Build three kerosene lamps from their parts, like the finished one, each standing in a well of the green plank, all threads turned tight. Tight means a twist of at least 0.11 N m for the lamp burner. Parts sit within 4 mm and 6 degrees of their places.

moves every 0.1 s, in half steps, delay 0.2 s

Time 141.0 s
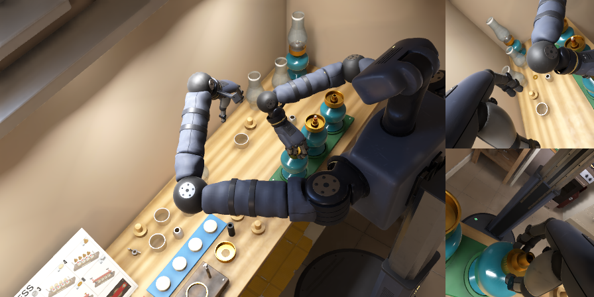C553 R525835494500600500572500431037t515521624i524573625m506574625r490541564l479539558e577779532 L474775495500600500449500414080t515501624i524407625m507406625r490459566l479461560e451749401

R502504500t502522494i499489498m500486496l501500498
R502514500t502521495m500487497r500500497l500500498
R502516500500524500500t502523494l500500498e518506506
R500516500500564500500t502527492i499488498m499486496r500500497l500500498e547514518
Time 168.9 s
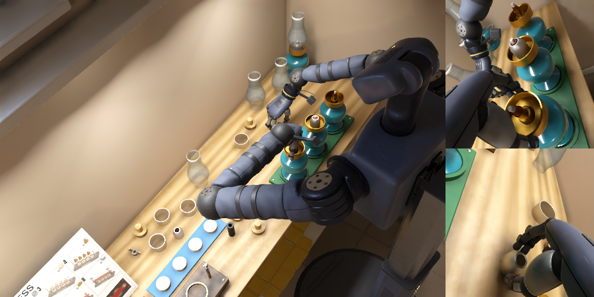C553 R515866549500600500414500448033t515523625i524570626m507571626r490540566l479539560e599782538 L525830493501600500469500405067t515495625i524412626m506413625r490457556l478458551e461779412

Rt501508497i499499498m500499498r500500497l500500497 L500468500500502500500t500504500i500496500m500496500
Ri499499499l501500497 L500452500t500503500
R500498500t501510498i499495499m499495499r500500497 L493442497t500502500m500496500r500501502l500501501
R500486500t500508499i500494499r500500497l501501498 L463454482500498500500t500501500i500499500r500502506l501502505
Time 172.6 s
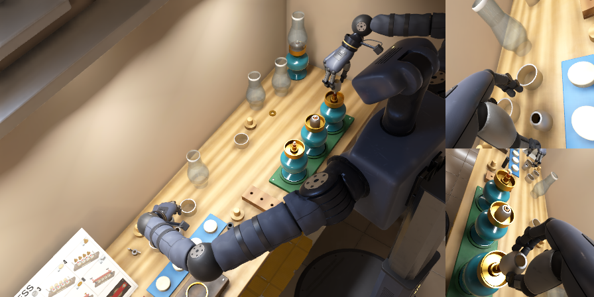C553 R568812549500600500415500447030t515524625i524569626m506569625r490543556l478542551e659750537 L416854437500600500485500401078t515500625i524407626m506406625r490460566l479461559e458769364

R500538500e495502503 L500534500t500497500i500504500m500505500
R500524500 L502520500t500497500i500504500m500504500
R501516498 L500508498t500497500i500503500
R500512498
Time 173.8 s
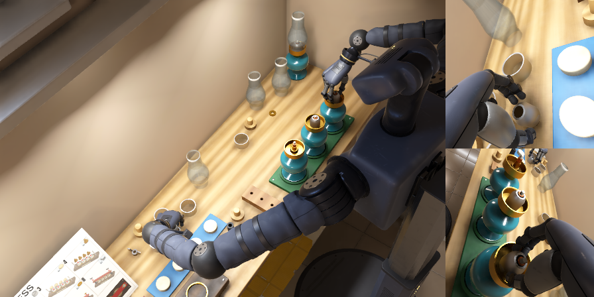C553 R568827548501600499415500447030t515524625i524569626m506569625r490543556l478542551e656753538 L417866436500600500485500401047t515484625i524422625m506422625r490460566l479461559e459775368

Rt500499500i500501500m500501500 L500500500500498500500i500512500m500512500
Rt500498500i500502500m500502500 Lt500495500i500505500m500505500
R502498500t500497500i500504500m500503500 L500500500t500495498m500501499r500500499l501500499
R500490500t500496500i500505500m500504500 Lt501490497i499502499m500502498r500500497l501500497
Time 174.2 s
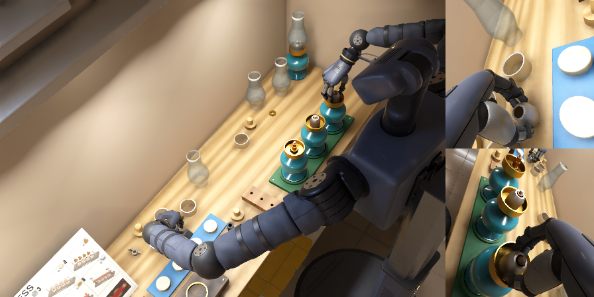C553 R568827549501600499414500448033t515522625i524570626m506570626r490543556l478542551e656753538 L417866436500600500486500401031t515477625i524431626m506431626r490460566l478461559e459775368

R500482500m500504500r500498504l500499502
R500472498r500499503l501498505 Lt501491498i499506498m500505498r500500497
R498466499m500501500r500498507l500499504 L500496500m500506499r500500497l501500498
R487460505500514500500r500499504 L500484500t500492499l501500498
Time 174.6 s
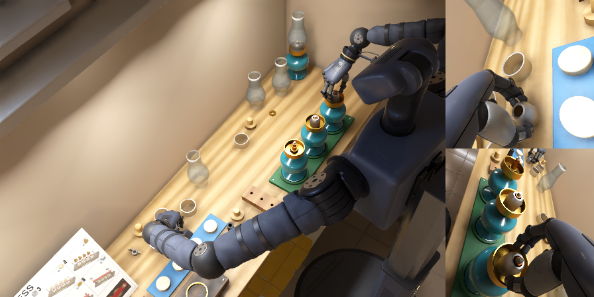C553 R568824549501600499414500448041t515519625i524575626m507575626r490542558l478541552e656753538 L417866436500600500486500401030t516475624i524430626m506429625r490460563l479461557e459775368

R475460514500530500500r500500504l500500502 L500470500r500500497l500500498
R465466518500536502500r500500502 L504452501500502500500t500490498r500500497l500500498e491462481
R458474520500536502500r500500502 L510438506e494458475
R452482522500536500500r500500502l500500502 L519424512i500504500m500504499r500499498l500499498e497454468
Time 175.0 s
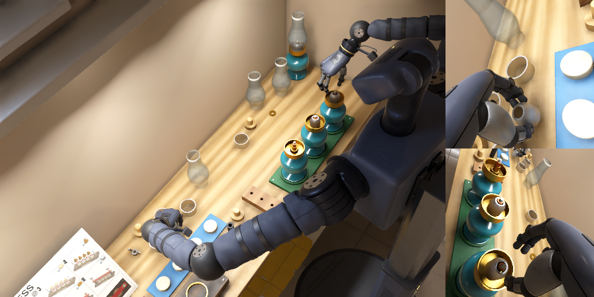C553 R564815551501600499408500461042t515518625i524575626m507575626r490541563l478540556e657751538 L417861436500600500485500401030t515476625i524431625m506431625r490460560l479461554e459773367

R450486524500536500500r500500502 L533416519
R451488526500536500500r500499501 L547416524
R452490524500536500500r500499501 L560424529i499505499m500505498r499499499l500499499
R452492524502536500500t500501500l501499501 L566434536
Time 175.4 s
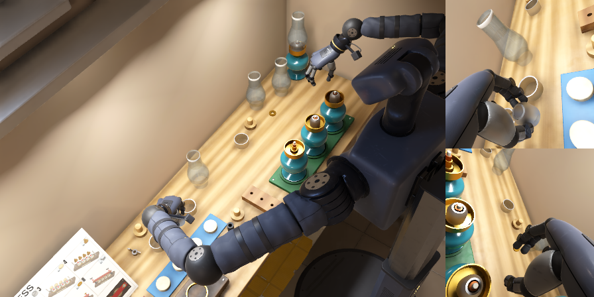C553 R553811556500600499401500488042t515518625i524575626m507575626r490541566l478540559e653751540 L423844439500600500485500401030t515475624i524431626m506430626r490459558l479460552e458763360

R450492524502536501500e461496516 L571442539
R448494525500536502500e461494516 L576450542t501491498r500499499l500499499
R450496524500536500500e457494516 L580456543
R450496524500536500500e452502515 L582462542e496494507
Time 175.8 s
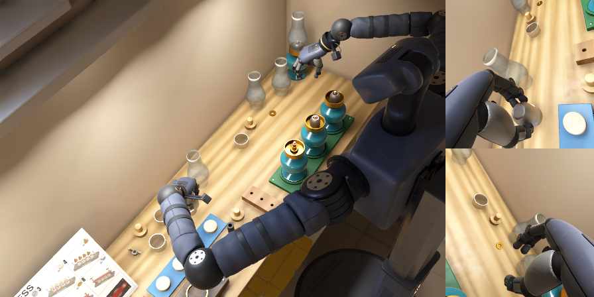C553 R542809561500600500401500516041t515519625i524575626m507575626r490540566l479539560e645751544 L438829447499600500485500401030t515475624i524431626m506430625r490459557l478459552e459756355

R450496524500538500500e447506512 L582464544
R450500524500538500500e443506511 L585468546
R450500524502536500500e441506510 L585474546
R450500524502536500500e438504508 L585476546
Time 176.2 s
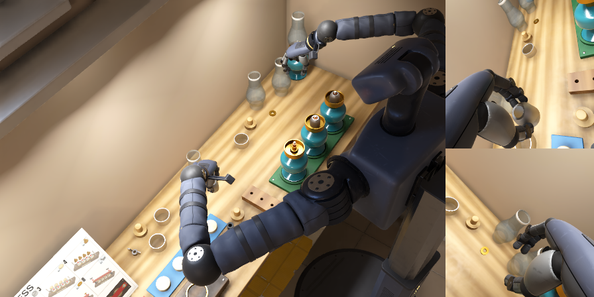C553 R531809567500600499410500543041t515519625i524575626m507575626r490540566l479539560e634751547 L456821457499600500485500401030t515476624i524431626m506431625r490458556l478458551e458754356

R450502524500536500500e440500506 L587478547
R450502524500536500500 L587480547
R450502524502536501500 L587482545
R450504524502536501500 L587484545
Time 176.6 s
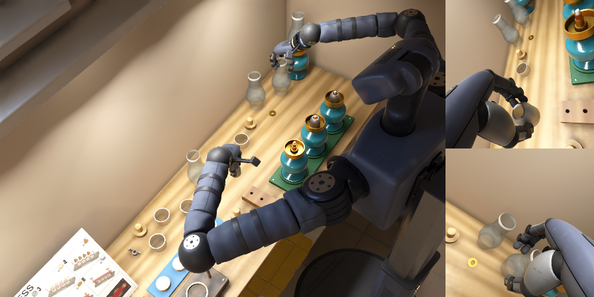C553 R520809573500600499425501566041t515519625i524575626m507575626r490540566l479539560e620751549 L476816467500600500485500401030t515476624i524431626m506431625r490458556l478458551e455756365

R450506524500536500500 L589486547
R450508524500536500500 L589488547
R450510524502536500500 L587490547
R452510524502536500500 L589492547
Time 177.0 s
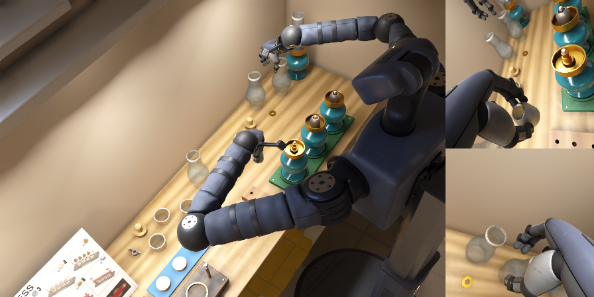C553 R508810578500600499446500584041t515519625i524575626m507575626r490540566l479539560e604753548 L495812478500600500485500401030t515476624i524431626m506431625r490458556l478458551e452760381

R454512523500536500500 L587494545
R459516520500536500500 L578494541e520514594
R467518516502536500500 L566496534
R480518509502536500500 L549498525
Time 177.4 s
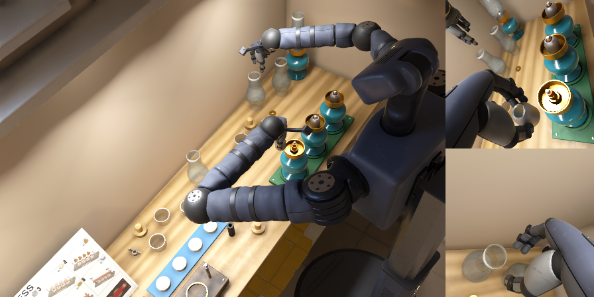C553 R498813583500600499471501596041t515519625i524575626m507575626r490540566l479539560e586755543 L514811488500600500485500401030t515476624i524431626m506431625r490458556l478458551e454766403

R488516503502532500500 L537498518
R494510501502520500500 L521498509
hold
hold
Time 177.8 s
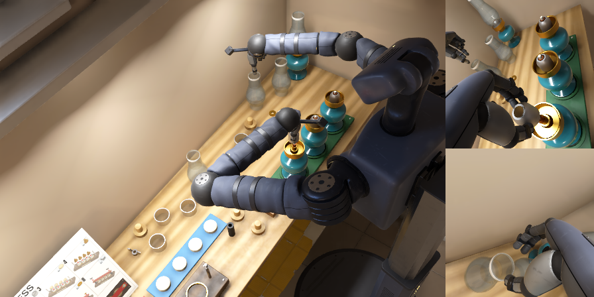C553 R493817585500600500496500600041t515519625i524575626m507575626r490540566l479539560e572757536 L525810493500600500485500401030t515476624i524431626m506431625r490458556l478458551e458768417

hold
R500510500t500492500i500507500m500507500 L499522496
R498522500t500490500i500509500m500509500 L501544494501500498500
R498530499 L499552496
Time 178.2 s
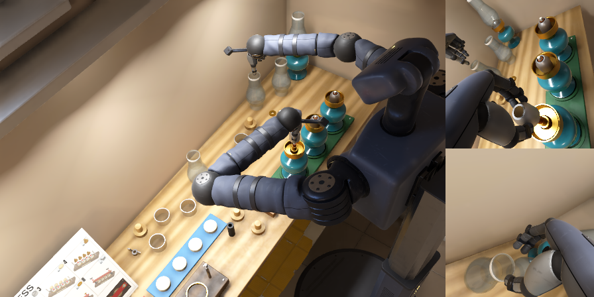C553 R493817586500600500498500600041t515519625i524575626m507576626r490540566l479539560e571758535 L525811493500600500485500401030t515476624i524431626m506431625r490458556l478458551e459769417

R500534498e492510494 L498548499
R500542500 L500536500
R502546501 L502524500
R502538500 L502518500
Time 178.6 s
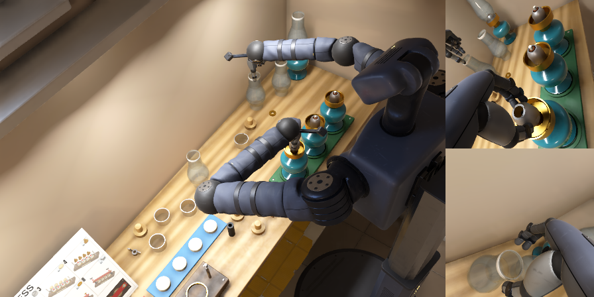C553 R493825585500600500497500600059t515509625i524584626m507584626r490540566l479539560e569760534 L525822493501600501485501401030t515476624i524431626m506431625r490458556l478458551e460775414

R500524498 L500512500
R500512500 L500510500
L500510500
L500506500
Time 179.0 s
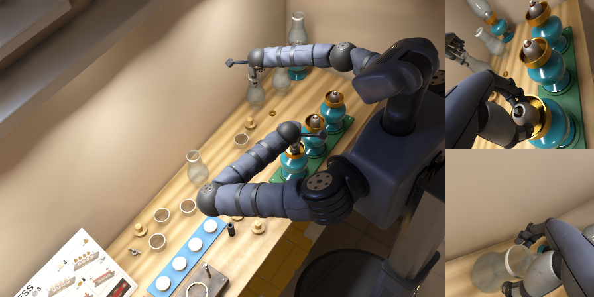C553 R493832585500600500497500600060t515509625i524584626m507584626r490540566l479539560e568764531 L525825493501600501485501401030t515476624i524431626m506431625r490458556l478458551e461777413

L500502500
hold
hold
Rt500508500i500493500m500491500 L500500498500498500500t500495499i500503499m500502499
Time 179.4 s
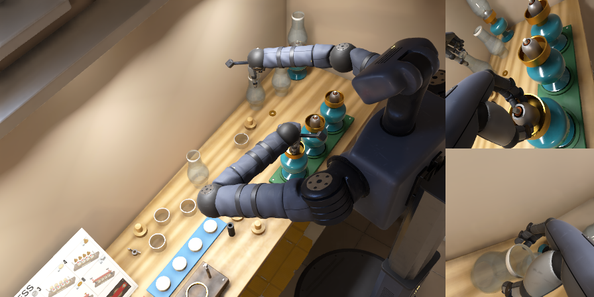C553 R493832586500600500497500600060t515509625i524584626m507584626r490540566l479539560e567765531 L525826493501600501485501401030t515476624i524431626m506431625r490458556l478458551e461778413

Rt500511500i500489500m500488500 Lt500501500i500501500m500501500e499494504
R500498500500498500500t500511500i500489500m500487500 Lt500502500i500499500m500499500
Rt500510499m500494499 L502496500t500503500i500497500m500497500
Rt500503499i499497499m500498499 L502484500t500504500i500496500m500496500
R500500498t501510498i499495499m500496498r500501498l500500498 L500470500t500504500i500495500m500496500r500501502l500501501
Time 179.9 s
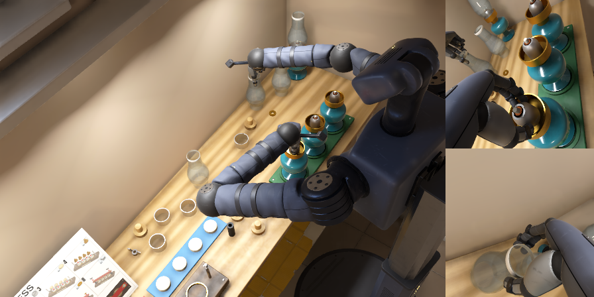C553 R493832586500600500497500600044t515516625i524575626m507575626r490540566l479539560e568765531 L525826493501600501486501401032t515477624i524430626m506430625r490458556l478458551e460777413

Rt501516497i499492498m499492497r500500497 L492456500r500503503l501502505
R500496500t502518496i499491498m499492497r500500497l501500497 L479446499500498502500t500501500i499499500r500501506l500501503
R500488500t501519496i499490498m500490497r500500497 L450456497498496500500l501502505
R500474500i499490498m500491498r500500497l501501497 L419472499498494500500r500501503l501501504
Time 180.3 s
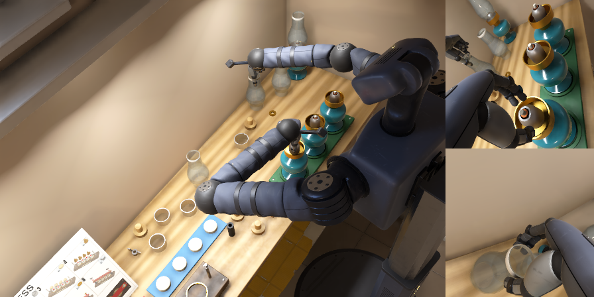C553 R493832586500600500497500600043t515517624i524575626m506574625r490540565l479539558e568765531 L524820493501600501486501401041t515481624i524425626m506425625r490459558l478459552e459774414

R501458498500488500500r500500497 L403486498500494500500r500500502
R505442495500474500500r500500497l500500498 L401492497r500500502l500500502
R513424493500468500500r500500497l500500498e560458545 L401494499500496500500r500500502l500500502e485470446
R522412491498466500500e566450544 L403494500500494500500r500500502e489472453
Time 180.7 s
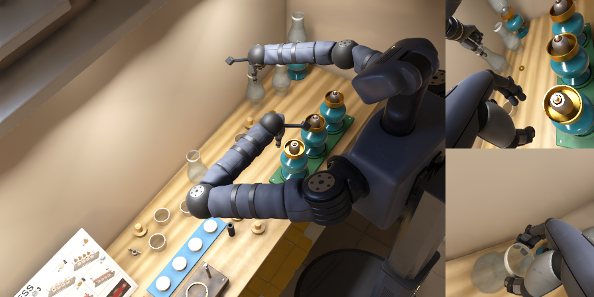C553 R493827585500600500493500600041t515517624i524574625m506573625r490540561l479540555e570762534 L508814492501600500490500401042t515481624i523425626m506425625r490461563l479461558e455767405

R536410485498466500500e576456542 L403498498
R544412479500468500500t502518497r500501498l500501498e583458536 L401500497500496502500
R555418473500468500500e592460532 L401498497500494502500
R562424469498466500500 L401498497
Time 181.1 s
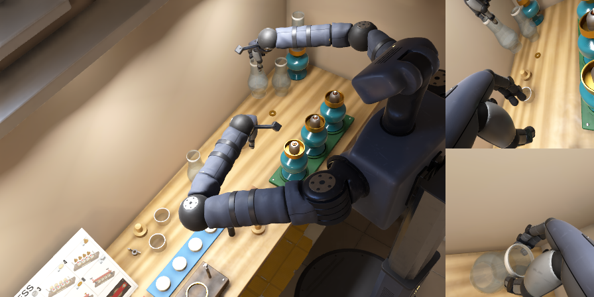C553 R498809583500600500468500595041t515517624i524574625m506573625r490540558l479540553e585753543 L486813492501600500492500400042t515481624i523425626m506425625r490460565l479461560e452761394

R572436465498466499500r499501499l500501499 L403500498500496500500e499490486
R578440463498468500500 L401500499500494500500
R581450460498468500500 L403504498
R584458457500466498500r500502499 L405506498499496502500
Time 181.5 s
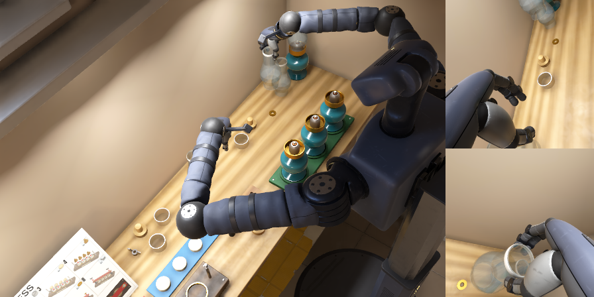C553 R511793576500600501445499584041t515517624i524574625m506573625r490541557l478541551e606745549 L464812492501600500496500400042t515481624i523425626m506425625r490460565l479461560e451759389

R586462457500466498500 L415506497500494502500
R587468459498468499500 L430510498500494500500
R588472456498468500500 L451516499500496502500
R590476456498466500500 L471520501500496502500
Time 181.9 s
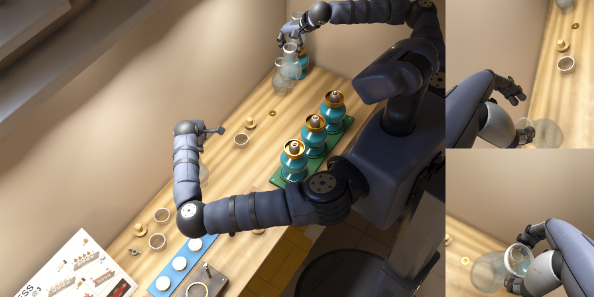C553 R530783567500600501426499567041t515517624i524574625m506572625r490543556l478542551e629742548 L443814492500600500500500400042t515481624i523425626m506425625r490460565l479461560e451759389

R592482456498466499500 L489514498
R590484456498468499500
R581490460498468500500
R568494467498466500500
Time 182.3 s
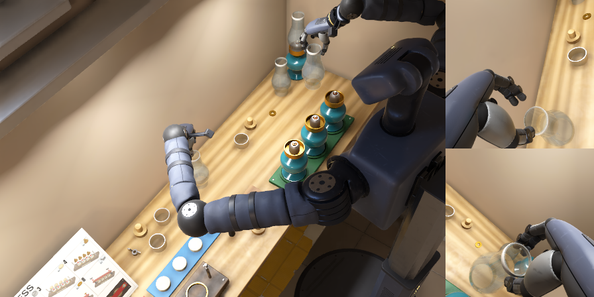C553 R550778557500600501412499547040t515518624i524574625m506571625r490543556l478542551e651742541 L435817492500600500502500400042t515481624i523425626m506425625r490460565l479461560e452761391

R552496475498466499500
R535498483500470498500
R519498491500482500500 L498500500
R505498497498494500500
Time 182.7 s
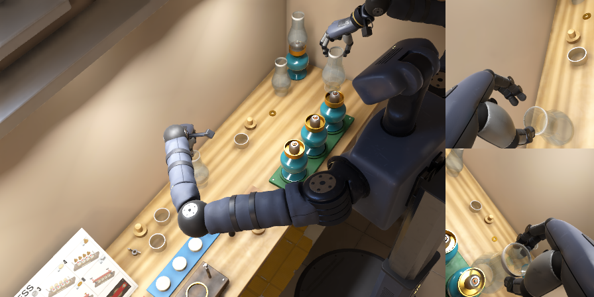C553 R565776550500600501403499523040t515518624i524574625m506571625r490543556l478542551e666743532 L436817492500600500503500400042t515481624i523425626m506425625r490460565l479461560e452761390

hold
hold
R499518506496500501500 L499522496t500508500i500492500m500492500
R500538510494500501500 L497546495t500509500i500490500m500491500
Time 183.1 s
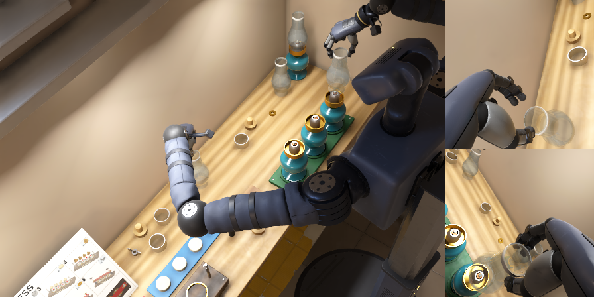C553 R568776549499600500401499515040t515518624i524574625m506571625r490543556l478542551e668743530 L435817492500600500503500400042t515481624i523425626m506425625r490460565l479461560e452761390

R502544508 L497556497t500508500e503516505
R500542502 L500550500
R500532498 L500538500
R501522498 L500528498
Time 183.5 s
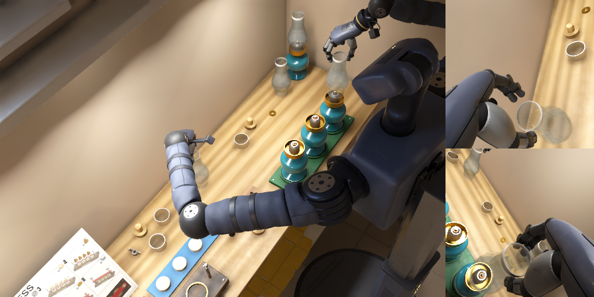C553 R568782550499600497401499515040t515518624i524574625m506571625r490543556l478542551e669744530 L435825491500600500503500400058t515489624i523416626m506417625r490460565l479461560e452764391

R502518500 L500514498
R500520500 L500506500
R500520500
R500518500
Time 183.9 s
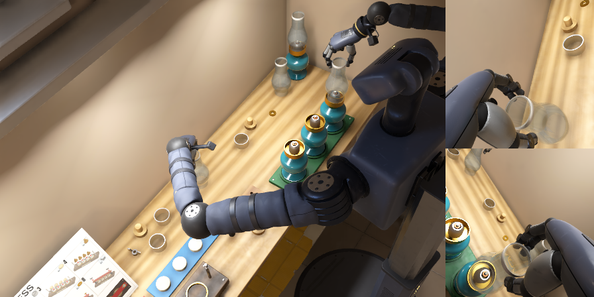C553 R568789550499600498401499515040t515518624i524574625m506571625r490543556l478542551e669744529 L435832491500600500502500400060t515491624i523415626m506416625r490460565l479461560e453766392

R500510500
hold
hold
Rt500509499i499494499m500497499 Lt500491500i500507500m500509500
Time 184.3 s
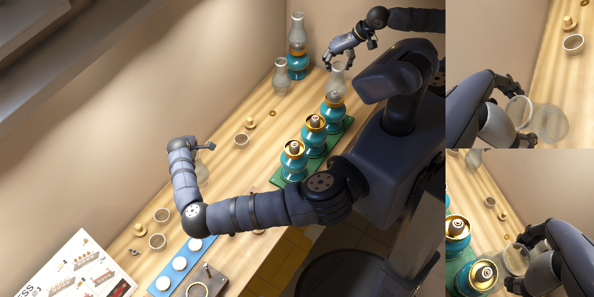C553 R568792550499600498401499515040t515517624i524574625m506571625r490543556l478542551e669745529 L435832491500600500503500400060t515491624i523415626m506416625r490460565l479461560e453767392

Rt500499500i500499500m500499500 Lt500487500i500511500m500512500
Rt500499500i500502500m500502500 Lt500488500i500511500m500512500
R500498500t500498500i500503500m500503500 Lt500498500i500508500m500505500
R500486500t500497500i500504500m500504500 Lt500497499i500501499m500502499
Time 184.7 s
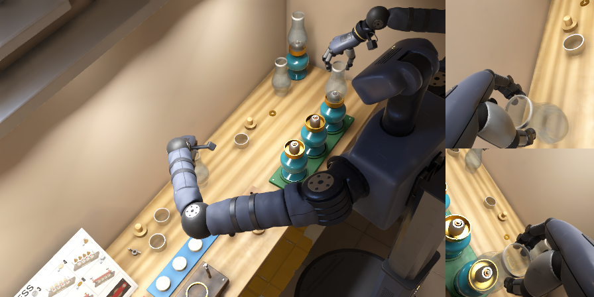C553 R568792550499600498401499515042t515516624i524575625m506571625r490543556l478542551e669745529 L435832491500600500503500400044t515483625i523423626m506424626r490460565l479461560e453767392

R500470500t500493500i500507500m500510500r500499502l500499501 Lt501489498i500503499m500504498r500499498l500500498
R500454500i500507500m500510500r500496503l501498505 Lt501481496i499506498m500506497r500500497l501500497
R493444506t500497500m500508500r500499505l500499504 Lt501482497i499508499m500508498r500500497
R471458534500502500500r500499504l501498504e467494526 L502490500t501482497i499509499m500509498r500500497l501499497
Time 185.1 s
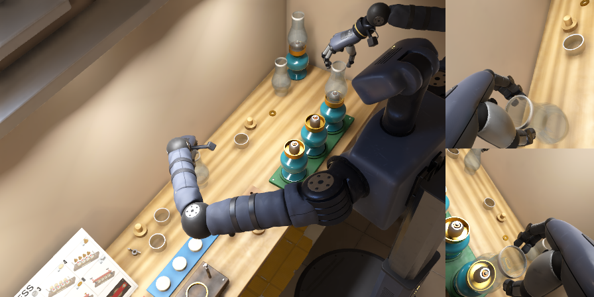C553 R568788550499600498401499515054t515511624i524581626m506579625r490542557l478541551e669744529 L435832491500600500503500400043t515483624i524424625m506426625r490460564l479461559e453767392

R448478560500504500500r500501505l500499504e442492542 L500476500r500500497e498492499
R437494572500504500500l501499504e431494547 L500460502l500500498e495484495
R433504573500504500500r500501503l500501503 L504446501500504500500r500500497l500500498
R435512571502506500500r500500502l500500502 L512428499
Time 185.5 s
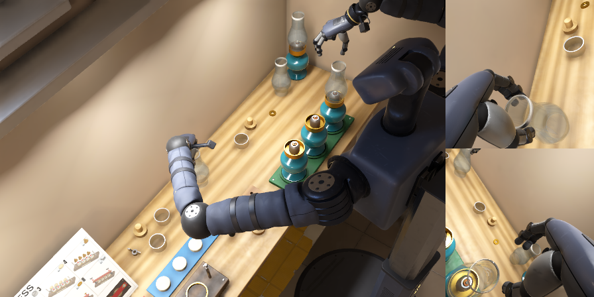C553 R560780559499600498401499517060t514509624i524584625m506584625r490541563l478539557e662743535 L435829491500600500503500400042t515482624i524425626m506426625r490460561l479460555e453766391

R438516570502506500500l500500501 L523416501500504500500r500499497l500499498
R440520570502506500500r500499501 L535412500500504500500
R440526570502506501500r500499501 L548416501500504500500
R440536570502504501500e425506520 L560422502498504500500r500499499l500499498e495464495
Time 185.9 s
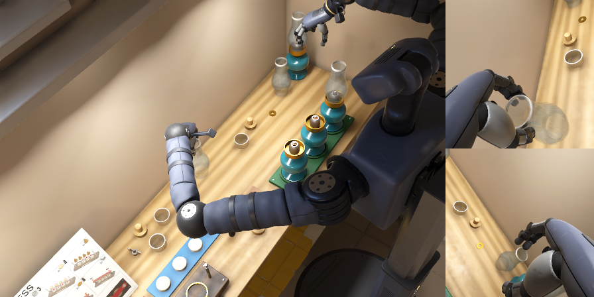C553 R545783575499600497402500520060t514509624i524584625m506584625r490541565l478539560e645744544 L439812491500600501500501400042t515482624i524425626m506426625r490459558l479459553e452760389

R442544567502504500500 L566428503498504499500e496466499
R445550562504506499500 L574438501500504498500e498474499
R450560557504506499500 L581444501r499499499
R458570549502506501500 L585450503500504500500
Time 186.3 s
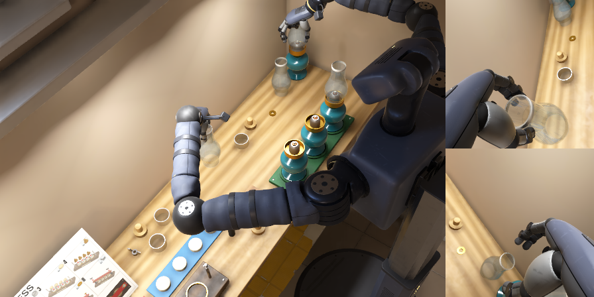C553 R532791590500600498403500524060t514509624i524584625m506584625r490540566l478539560e628745548 L452796491500600500497500400042t515482624i524425626m506426625r490458556l478458551e451753388

R465580541502506501500 L589458504
R476578530502506500500 L591462503500504498500
R488570517502506500500 L593466503500506498500
R496556509 L595470502
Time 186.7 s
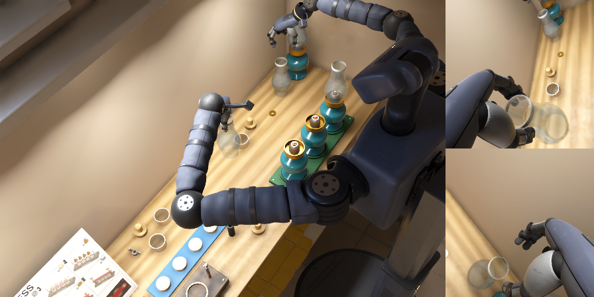C553 R523806600500600499404500528060t514509624i524584625m506584625r490540566l478539560e611752549 L471786492499600500494500400042t515482624i524425626m506426625r490458556l478458551e450748390

R499540502502504500500 L597474502500504500500e501478541
R500520500 L597478502500504500500
R502508500 L597482502500504500500
L595484502500504500500
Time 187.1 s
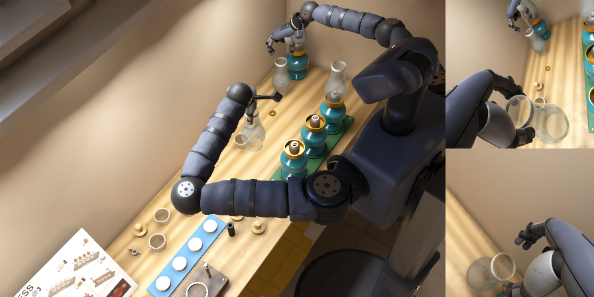C553 R522817602500600499405501531060t514509624i524584625m506584625r490540566l478539560e606758548 L492779492499600500491500400042t515482624i524425626m506426625r490458556l478458551e450745398

R500500500 L595488502500504498500
L585492503500504498500
L572494501500504500500
L556494501500504500500
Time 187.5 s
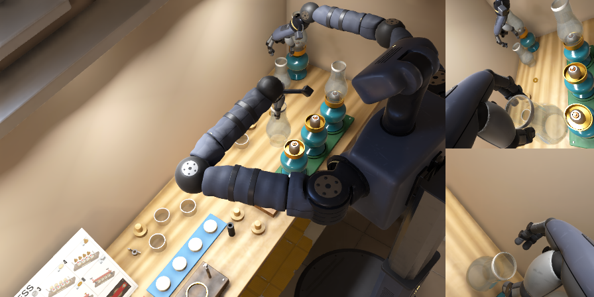C553 R522817602500600500405500531060t514509624i524584625m506584625r490540566l478539560e606758548 L514777493500600500488500401042t515482624i524425626m506426625r490458556l478458551e453742411

L539496499500504500500
L520498499e505490513
hold
hold
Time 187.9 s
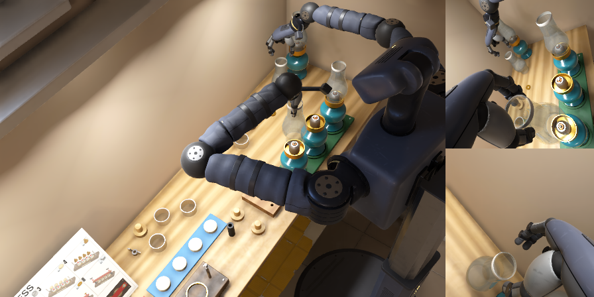C553 R522817602500600500405500531060t514509624i524584625m506584625r490540566l478539560e606758548 L525776493499600500485500401042t515482624i524425626m506426625r490458556l478458551e456740421

hold
R498526500 L500520498500500498500
R496552501 L499538496
R498558500 L499546496
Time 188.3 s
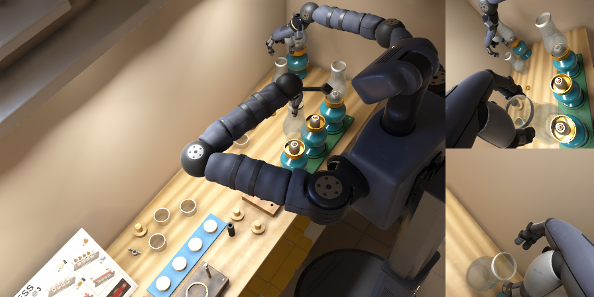C553 R522818602500600500405500531060t514509624i524584625m506584625r490540566l478539560e606758548 L525776493500600500485500401042t515482624i524425626m506426625r490458556l478458551e456739421

R498552500 L498542500502500500500
R500540498 L500534500
R500524498 L501524498
R502510500 L501520498
